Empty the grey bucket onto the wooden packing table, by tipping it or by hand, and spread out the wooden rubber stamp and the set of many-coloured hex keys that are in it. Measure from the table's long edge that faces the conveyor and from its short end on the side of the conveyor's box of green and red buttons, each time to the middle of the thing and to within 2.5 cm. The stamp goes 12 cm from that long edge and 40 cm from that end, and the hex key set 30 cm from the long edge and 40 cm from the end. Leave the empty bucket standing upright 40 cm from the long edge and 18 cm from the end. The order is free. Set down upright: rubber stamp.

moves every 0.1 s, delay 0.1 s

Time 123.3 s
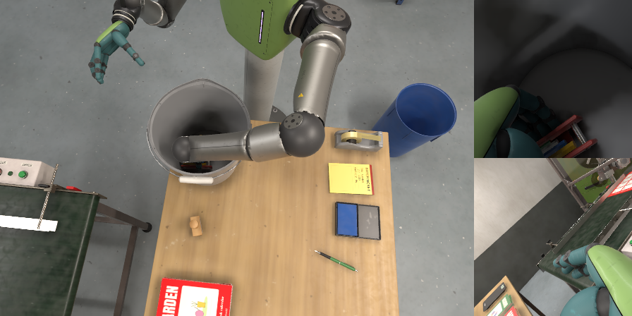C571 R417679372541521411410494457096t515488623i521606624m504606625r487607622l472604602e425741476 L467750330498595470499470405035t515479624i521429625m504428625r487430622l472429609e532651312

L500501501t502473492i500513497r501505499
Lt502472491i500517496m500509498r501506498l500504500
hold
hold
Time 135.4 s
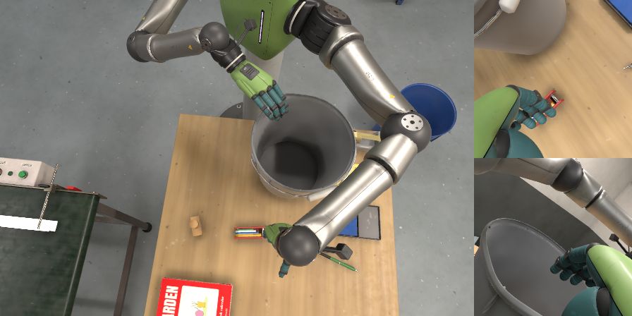C571 R519685350534588468565453440081t515499625i521595625m504595625r488595622l473596606e423704409 L528708253488585449497448415076t515499624i521408625m504408625r488407621l472406607e587653314

R485458514e479457501
R481466517e469453512
R479474519e471463518
R483484516e479478517
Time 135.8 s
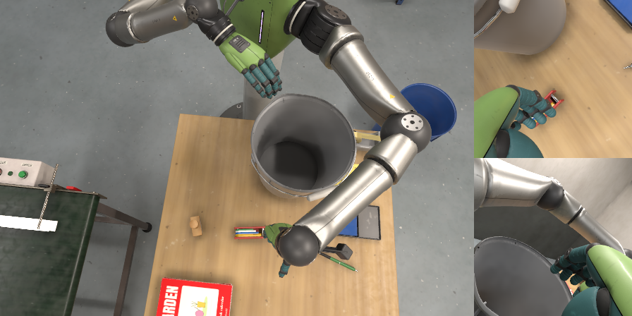C571 R512668356534588468565453440081t515499625i521595625m504595625r488596622l473596606e414685409 L528708253488585449497448415076t515499624i521408625m504408625r488407621l472406607e587653314

R489493510e487488512
R495498505
hold
hold
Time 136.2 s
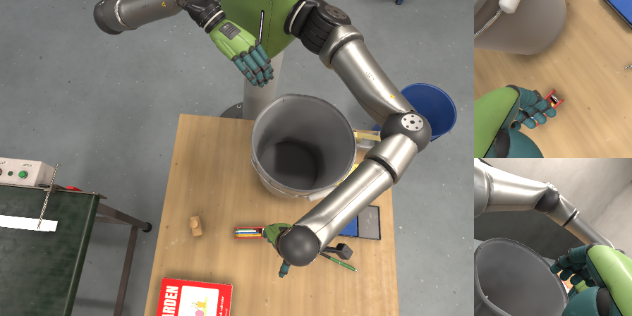C571 R508664360534588468565453440081t515499625i521595625m504595625r488596622l473596606e408679415 L528708253488585449497448415076t515499624i521408625m504408625r488407621l472406607e587653314

hold
hold
hold
hold
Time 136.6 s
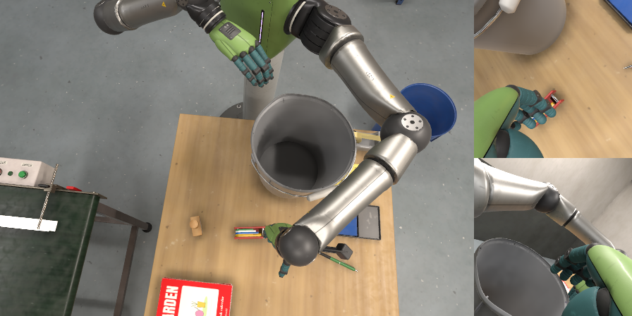C571 R508664360534588468565453440081t515499625i521595625m504595625r488596622l473596606e408679415 L528708253488585449497448415076t515499624i521408625m504408625r488407621l472406607e587653314

hold
hold
hold
hold
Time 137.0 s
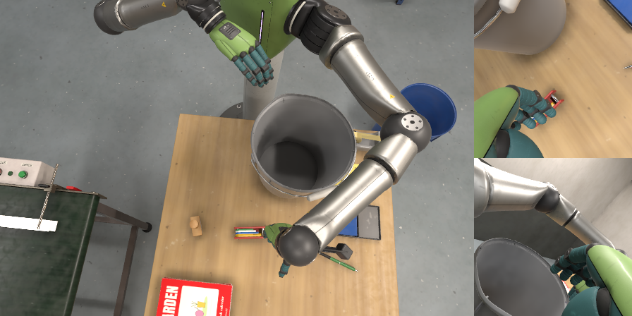C571 R508664360534588468565453440081t515499625i521595625m504595625r488596622l473596606e408679415 L528708253488585449497448415076t515499624i521408625m504408625r488407621l472406607e587653314

done
